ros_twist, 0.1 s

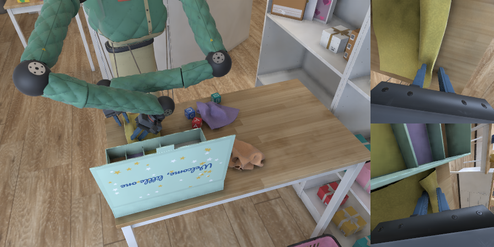R 559 -197 31, -11 -69 -71, -11 -70 70, 22. L 412 -215 17, 3 19 -98, -15 -97 -19, 30. Base. Camera 1492 -335 962, -67 28 -68, 42 91 -4

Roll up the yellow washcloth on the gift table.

right_twist: {linear: {x: 0.003, y: 0.008, z: 0.016}, angular: {x: 0.27, y: -0.01, z: 0.00}}
right_gripper: {position: 0.022}
left_twist: {linear: {x: 0.000, y: 0.000, z: 0.000}, angular: {x: 0.00, y: 0.00, z: 0.00}}
left_gripper: {position: 0.030}
cmd_vel: {linear: {x: 0.000, y: 0.000}, angular: {z: 0.00}}
